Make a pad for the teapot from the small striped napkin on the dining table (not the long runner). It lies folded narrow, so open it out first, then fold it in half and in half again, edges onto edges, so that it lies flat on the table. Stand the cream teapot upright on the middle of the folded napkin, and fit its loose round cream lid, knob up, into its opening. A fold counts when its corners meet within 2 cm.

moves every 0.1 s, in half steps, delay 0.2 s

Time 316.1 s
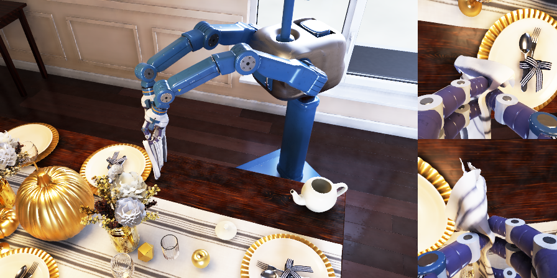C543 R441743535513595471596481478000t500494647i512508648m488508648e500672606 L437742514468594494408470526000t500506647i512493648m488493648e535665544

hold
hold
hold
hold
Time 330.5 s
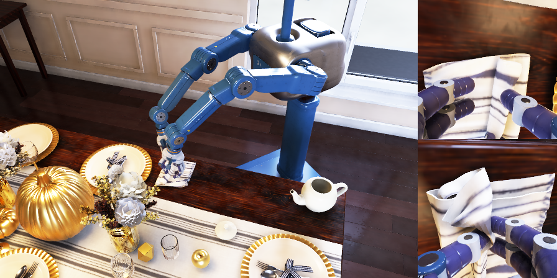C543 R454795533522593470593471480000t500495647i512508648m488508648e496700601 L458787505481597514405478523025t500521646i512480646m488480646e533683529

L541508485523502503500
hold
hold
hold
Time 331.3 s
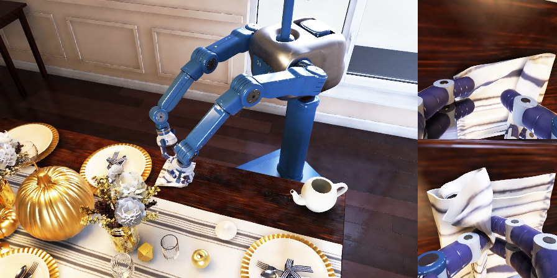C543 R454795533522593470593471480000t500495647i512508648m488508648e496700601 L464789503479594526406474521025t500521646i512480646m488480646e537684520

L513522534
L508526521
L507526510
L505522504
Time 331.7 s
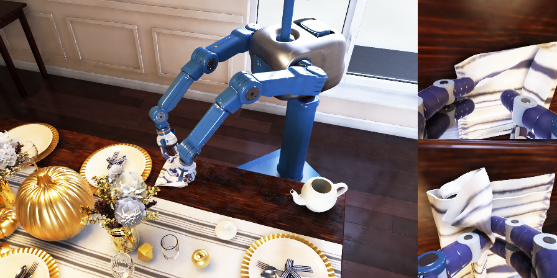C543 R454795533522593470593471480000t500495647i512508648m488508648e496700601 L465794508480594526406474521025t500521646i512480646m488480646e536684523

L504512502
L504506500
L504500495
L502498490
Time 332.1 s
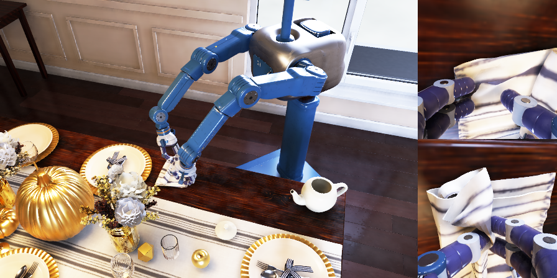C543 R454795533522593470594471480000t500495647i512508648m488508648e496700601 L465797508480594526406474521024t500521646i512481646m488480646e535687522

L500498485i500499501
L502494486
L505482493i500498501
L504468502499500502500
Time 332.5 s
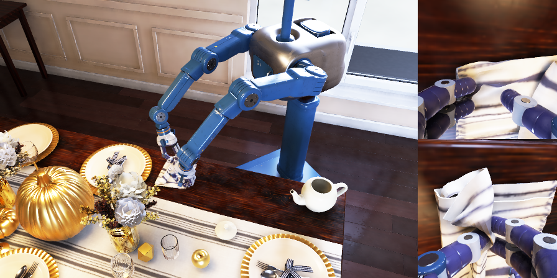C543 R454795533522593470593471480000t500495647i512508648m488508648e496700601 L464797505480594526406474521024t500521646i512481646m488480646e535689521

L505462513496500505500i500499500
L509464530492498508500
L514476557487498514500
L519484576481496518500
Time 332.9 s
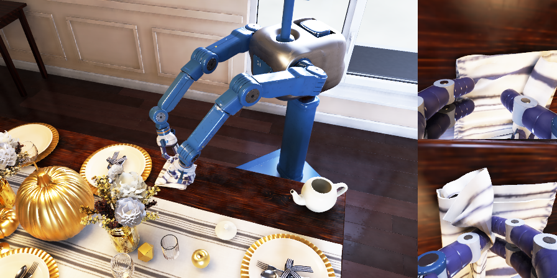C543 R454795533522593470593471480000t500495647i512508648m488508648e496700601 L465790508476594522407471521025t500521646i512480647m488480646e536681523

L521490572481496518500
L519494556485498513500
L513496534492498508500
L509498515
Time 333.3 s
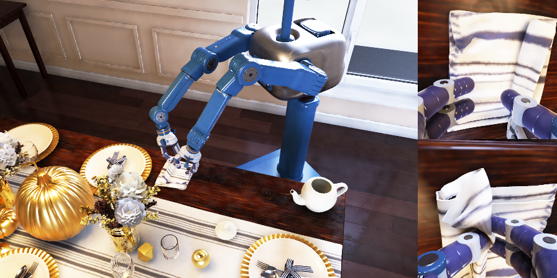C543 R454795533522593470593471480000t500495647i512508648m488508648e496700601 L468789519466593510410464523025t500521646i512480647m488480646e536668536

hold
L508500506
hold
L508502506
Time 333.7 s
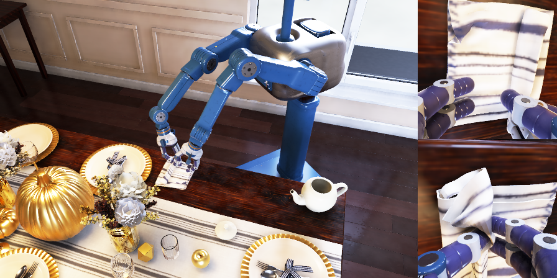C543 R454795533522593470593471480000t500495647i512508648m488508648e496700601 L468789520465593509410464523025t500521646i512480647m488480646e535668538

L510518502498500499500
L512534497496500498500
L511536500496500500500
L512528507
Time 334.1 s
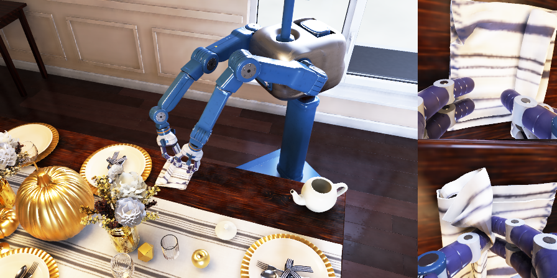C543 R454795533522593470594471480000t500495647i512508648m488508648e496700601 L468794519466594507409465524025t500521646i512480647m488480646e534671537

L512514516
L514504524500500500500
L515498526
L515498524
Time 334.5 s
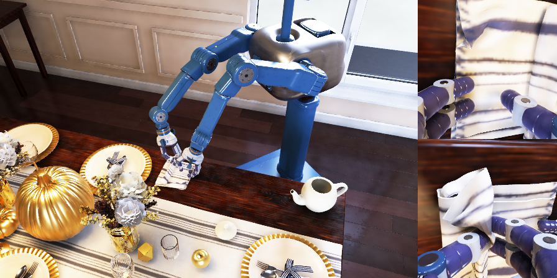C543 R454795533522593470594471480000t500495647i512508648m488508648e496700601 L469797521466594506409466524025t500521646i512480647m488480646e533673538

L517498525499500502500
L515498524
L513492519
L513482510
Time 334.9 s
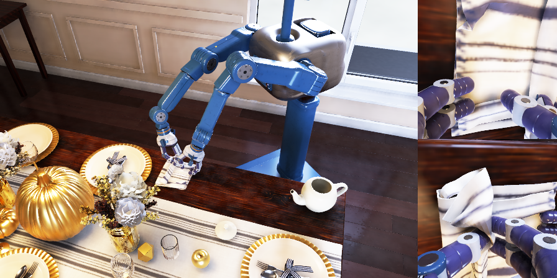C543 R454795533522593470593471480000t500495647i512508648m488508648e496700601 L470797524466594505409466524025t500521646i512480647m488480646e533672542

L511474496
L510468483
L511466474
L511468474
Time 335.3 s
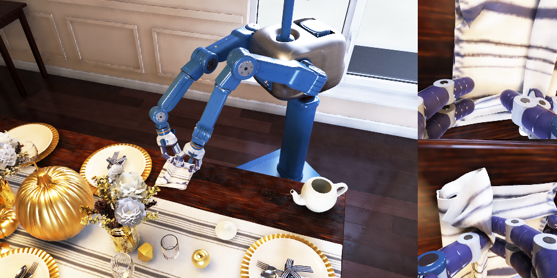C543 R454795533522593470593471480000t500495647i512508648m488508648e496700601 L470792522466594505409466524024t500521646i512480647m488480646e534669541

L511482490
hold
hold
hold
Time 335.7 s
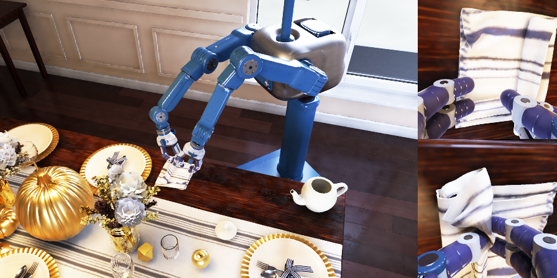C543 R454795533522593470593471480000t500495647i512508648m488508648e496700601 L471788518466594505409466524024t500521646i512480647m488480646e536666538

hold
R525504518 L504520511
L500538515
L501540518
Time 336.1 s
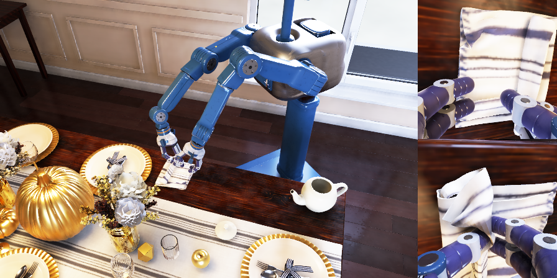C543 R454795533522593470594471480000t500495647i512508648m488508648e496700601 L470791519466594505409466524024t500521646i512480647m488480646e536667538

L505532518
L511518520
L515508524
L517500527
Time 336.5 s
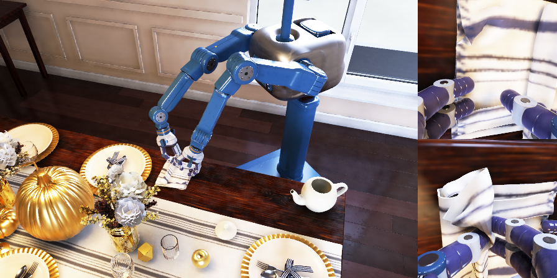C543 R454795533522593470593471480000t500495647i512508648m488508648e496700601 L469797521466594505409466524024t500521646i512480647m488480646e533673539

L517498527
L518500528
L519500530
L518496530
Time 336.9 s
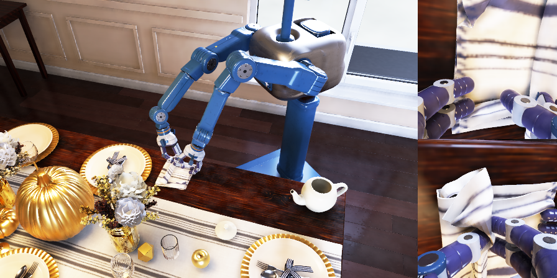C543 R454795533522593470593471480000t500495647i512508648m488508648e496700601 L471797525466594505409466524024t500521646i512480647m488480646e532672543

L517492525
L513484515
L508476501
L504468482t500503500
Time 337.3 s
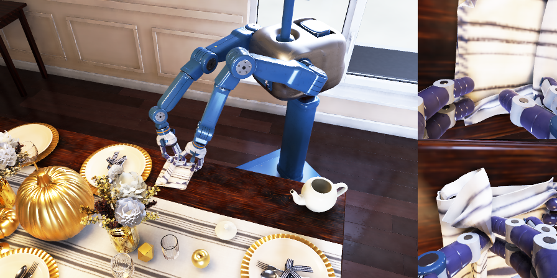C543 R454795534523592470593470479000t500495647i512508648m488507648e496700601 L472795528466594505409466525023t500519645i512480647m488480646e533670546

L504464467
L507466459t500501500
L506470466
L505482483t500499500
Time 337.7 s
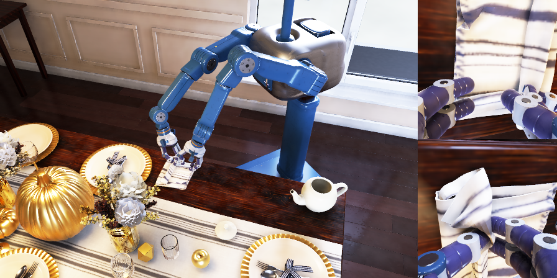C543 R454795533522593470593471480000t500495647i512508648m488507648e496700601 L471789521466594505409466524025t500522645i512480647m488480646e536666541

hold
L508500508
hold
L506500507t500506500i500494500m500493500
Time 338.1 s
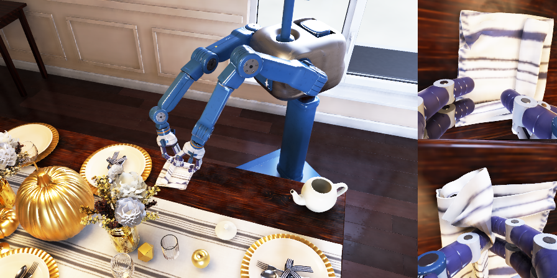C543 R454795533522593470593471480000t500495647i512508648m488507648e496700601 L470787518466594505409466524024t500521645i512480647m488480646e537665538

L490498502497500497500t500509500i500491500m500491500
L473496497495500491500i500492500
L458494490491500485500
L451496487488498482500
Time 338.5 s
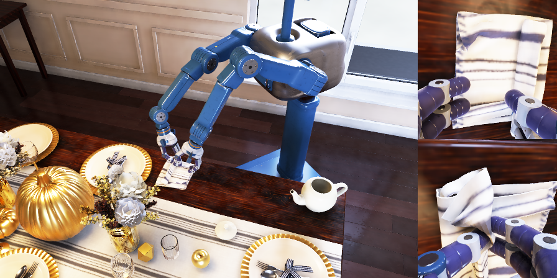C543 R454795533522593470594471480000t500495647i512508648m488507648e496700601 L466787517470595503408471525040t500529645i512472647m488472646e535667539

L446498485486498478500
L443502486486498478500
L458510490487498481500
L484518497488498482500
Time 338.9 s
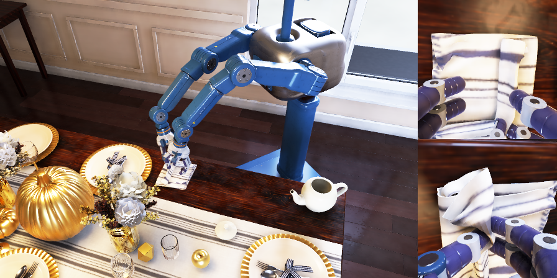C543 R453794533522593469594471480000t500495647i512508648m488507648e496700601 L453787513486599493404488526042t500530645i512471647m488471646e530681540

L499512502492498488500
hold
R528506521
hold
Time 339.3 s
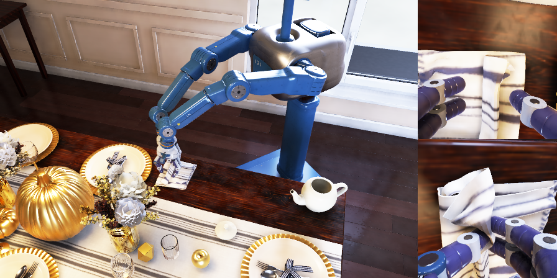C543 R454795533522593470594471480000t500495647i512508648m488507648e496700601 L449788512492599488403495525042t500530645i512471647m488471646e528693540

hold
hold
hold
L532524512
R525504518 L532536512
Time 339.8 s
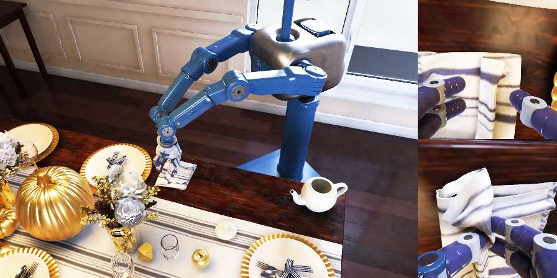C543 R454795533522593470593471480000t500495647i512508648m488507648e496700601 L449788512491599488403494525042t500530645i512471647m488471646e528692540

L533542510
L533540510
L531536509501502498500
L532534512
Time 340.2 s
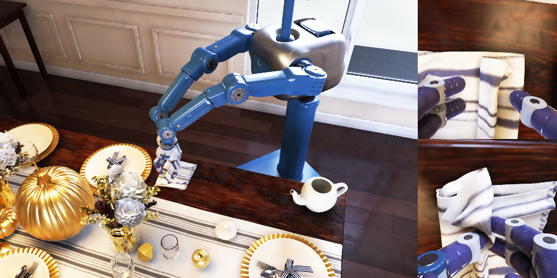C543 R454795533522593470593471480000t500495647i512508648m488507648e496700601 L449794512491599488403495525042t500530645i512471647m488471646e527698539

L532524512
L532514512502500496500
L533508510
hold
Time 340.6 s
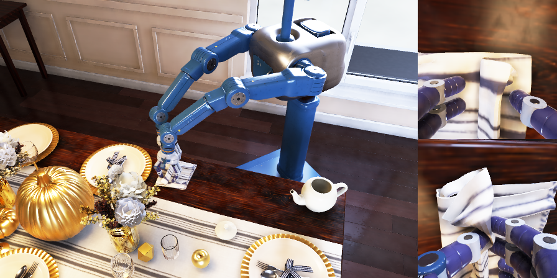C543 R454795533522593470594471480000t500495647i512508648m488507648e496700601 L448797512490599488404493525042t500530645i512471647m488471646e527700539

hold
Lt500495500i500505500m500505500
hold
Lt500495500i500505500
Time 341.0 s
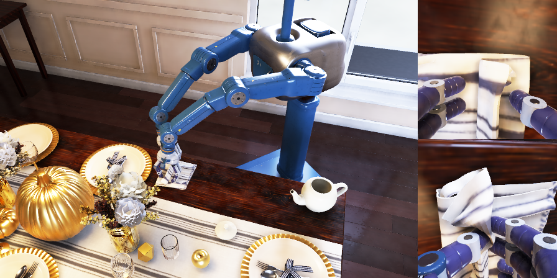C543 R454795533522593470593471480000t500495647i512508648m488507648e496700601 L448797512489599488404493525042t500530645i512471647m488471646e527699539

Lt500495500i500505500m500504500
Lt500495500i500505500m500504500
Lt500495500i500505500m500504500
Lt500495500i500505500m500504500
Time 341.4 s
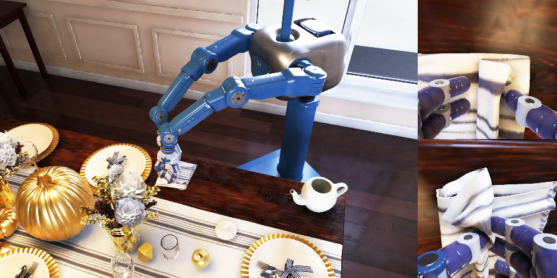C543 R454795533522593470593471480000t500495647i512508648m488507648e496700601 L448797512489599488404493525028t500523645i512478647m488478646e527699539

Lt500495500i500505500m500504500
Lt500495500i500505500m500504500
Lt500495500i500505500m500504500
Lt500495500i500505500m500504500
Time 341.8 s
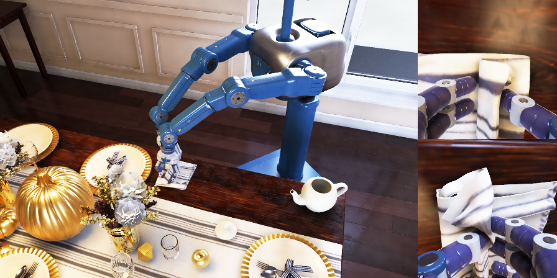C543 R454795533522593470593471480000t500495647i512508648m488507648e496700601 L448797512489599488404493525019t500518645i512483647m488481646e527699539

Lt500495500i500505500m500504500
Lt500495500i500506500m500504500
Lt500495500i500506500m500504500
Lt500495500i500506500m500504500
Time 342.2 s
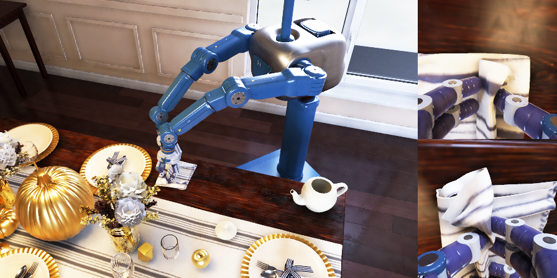C543 R454795533522593470593471480000t500495647i512508648m488507648e496700601 L448797512489599488404493525008t500512645i512488647m488486646e527699539

Lt500495500i500506500m500499500
Lt500495500i500506499
Lt500495500i500507499
Lt500497499i500504499m500502500
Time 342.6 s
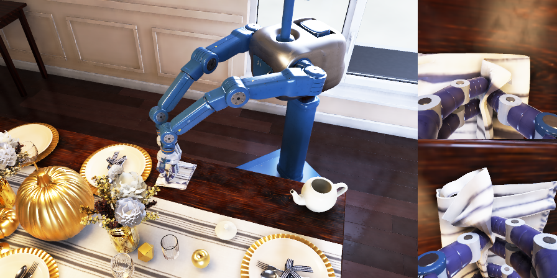C543 R454795533522593470593471480000t500495647i512508648m488507648e496700601 L448797512489599488404493525000t500507646i512494648m488488646e527699539

Lt500492496i500508496m500507498
Lt500487493i500513494m500511497
Lt500485492i500514493m500511496
Lt500486493
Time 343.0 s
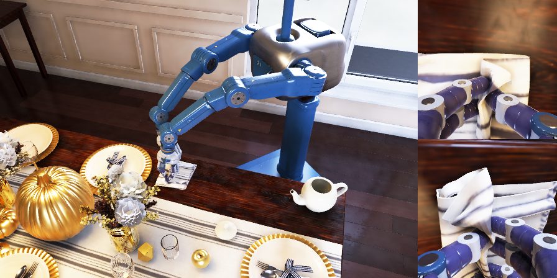C543 R454795533522593470593471480000t500495647i512508648m488507648e496700601 L448797512489599488404493525000t500505646i512494648m488492646e527699539

Li500514494
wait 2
R528498515501500494500 L540502509504500491500
R535492511498500490500 L546492505507500488500
R540492509498498490500 L553492504507500488500
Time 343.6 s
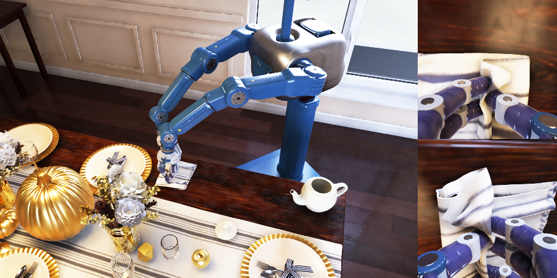C543 R454795533522593470593471480000t500495647i512508648m488507648e496700601 L448797512490599488404493525000t500505646i512494648m488492645e527699539

R545498507497498488500 L558498502507500488500
R548504506497498488500 L558506502508500486500
R548508506497498488500 L558514502
R548510506495500487500 L558518502506500487500
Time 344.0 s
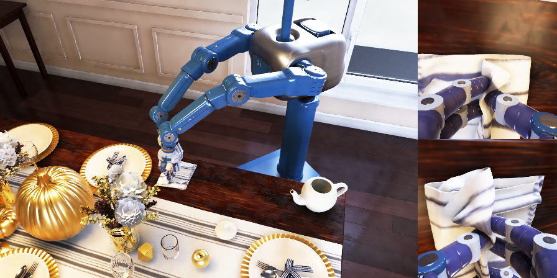C543 R457792530528590466592465481000t500495647i512508648m488507648e497700601 L452792510493599492403496525000t500505646i512494648m488492645e528695537

R545508507494500489500 L556516503507500488500
R537504510 L548516506
hold
hold
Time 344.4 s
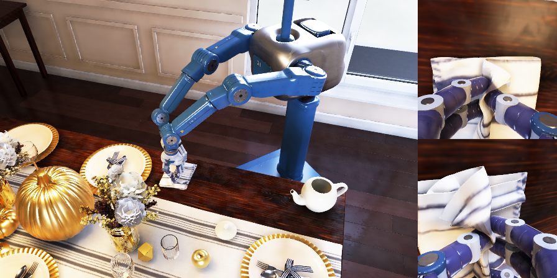C543 R462794528533587463590459483000t500495647i512508648m488507648e497701600 L457793508498600495403499525000t500505646i512494648m488492645e529693535

hold
R523508517 L532516512
R524512515 L533520510
R525512513499500497500 L532522507
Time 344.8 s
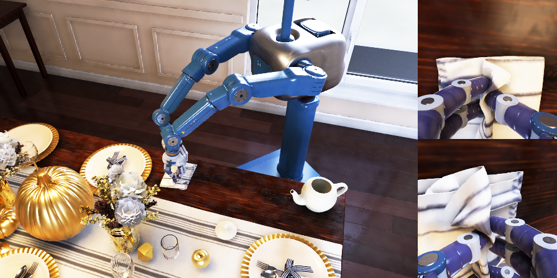C543 R462794528533587463590459483000t500495647i512508648m488507648e497701600 L457794508498600495403499525000t500505646i512494648m488492645e529693535

R525510513 L529522508
hold
L528510510
hold
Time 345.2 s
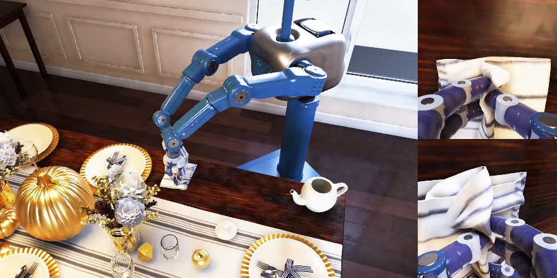C543 R463796527533586462589458483000t500495647i512508648m488507648e497703600 L458797507498600495403500525000t500505646i512494648m488492645e529695534

hold
R523502517501500498500
hold
Rt500514493i500489495m500489495 Lt500489494i500511495m500505498
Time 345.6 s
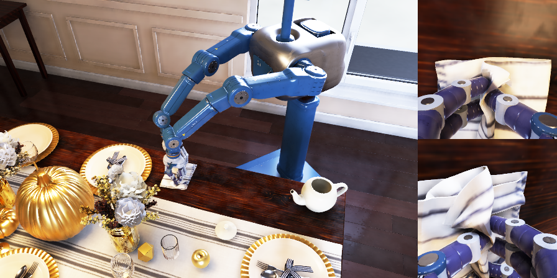C543 R463796527533586462590459483000t500495647i512508648m488507648e497702600 L458796507498600495403499525000t500505646i512494648m488492645e529695534

R524500515t500502496i500498497m500499497 Lt500499497i500501497m500498499
R524498515t500489498i500509498m500509498 L530508511t500511500i500490499m500491501
R526498516t500484499i500512499m500512499 L531508509t500515500i500486499m500488501
R526498516t500484500i500513500m500513500 Lt500516501i500486500m500489502
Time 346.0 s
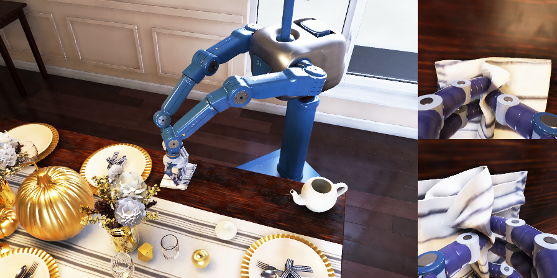C543 R463795527532586461590459483000t500493645i512508646m488508646e498702600 L458796507498600495403500525000t500507645i512492646m488490645e529695534

Rt500491501i500508501m500508501 L533510510t500509500i500492500m500494501
R523492517502498496500t500497500i500503500m500503500 L530500511501500498500t500503500i500497500
R522476519505498493500 L525482509502500501500
R517464525508498492500 L518468508503502503500
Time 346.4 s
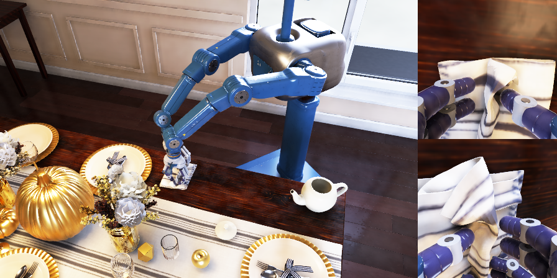C543 R463794527533586462590459484025t500478646i512520646m488520647e498701600 L459796507498600495403499525025t500522645i512480646m488480647e529693534

R512464538510498493500 L515464506504502506500
R503466547508498497500 L508468508505500509500
R494462554507500505500 L499468508506500511500
R491464555505502509500 L497470507506500511500
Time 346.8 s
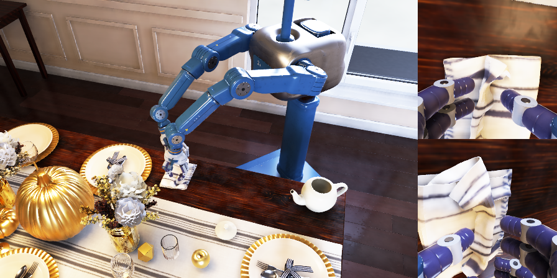C543 R460784531533588466590459483024t500479646i512520646m488520646e497695601 L458787507490599497404491525024t500521646i512480646m488480647e531684534

R494470548503500508500 L498472505506500511500
R499478532502500505500 L500480504505502509500
R505490518 L500488504502502505500
hold
